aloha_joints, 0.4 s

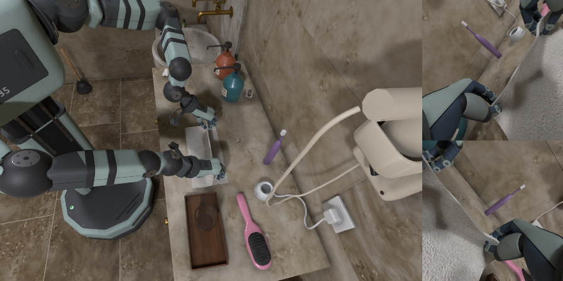R joints 76 -13 64 47 13 13 -75, 582 201 52, 20 19 -96, 69 67 28, 0, tips 13 37 103, 17 49 105, 3 48 104, -11 47 101. L joints 45 65 116 116 61 63 -30, 456 339 56, 8 5 -100, -86 -51 -9, 4, tips 11 -34 103, 18 -46 105, 4 -53 104, -11 -45 102. Torso joints 807. Camera 698 -87 737, -24 48 -84, 84 54 7
[0.782, 1.142, 2.020, 2.020, 1.067, 1.093, -0.527, 0.05, 0.011, -0.034, 0.103, 0.018, -0.046, 0.105, 0.004, -0.053, 0.104, -0.011, -0.045, 0.102, 1.319, -0.228, 1.123, 0.819, 0.235, 0.230, -1.301, 0.00, 0.013, 0.037, 0.103, 0.017, 0.049, 0.105, 0.003, 0.048, 0.104, -0.011, 0.047, 0.101, 0.807]

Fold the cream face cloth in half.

[0.772, 1.097, 1.977, 1.903, 0.973, 1.112, -0.558, 0.00, 0.013, -0.035, 0.103, 0.018, -0.044, 0.104, 0.004, -0.053, 0.104, -0.011, -0.046, 0.102, 1.202, -0.368, 1.070, 0.489, 0.172, 0.086, -1.343, 0.00, 0.014, 0.042, 0.101, 0.017, 0.042, 0.103, 0.003, 0.046, 0.104, -0.011, 0.046, 0.101, 0.807]
